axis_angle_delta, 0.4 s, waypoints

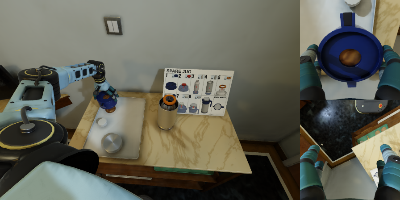R 365 -302 419, 0 0 -100, 0 100 0, 112, tips 19 -66 131, 19 66 131, -19 66 131, -19 -66 131. L 436 597 130, 0 0 -100, -45 89 0, 112, tips 18 68 130, 19 -68 130, -19 -67 130, -19 69 130. Base. Head 34 48. Camera 118 45 736, 55 37 -74, 56 -83 0

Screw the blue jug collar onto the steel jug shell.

right position: 0.0 0.0 0.0; rotation: 0.62 -0.79 0.00 0.1
left position: 0.0 0.0 0.0; gripper: 9.8; thumb: 0.0 -0.9 0.3; index: 0.0 1.2 0.4; middle: 0.0 1.0 0.4; ring: 0.0 -1.3 0.4
base: 0.0 0.0 0.0
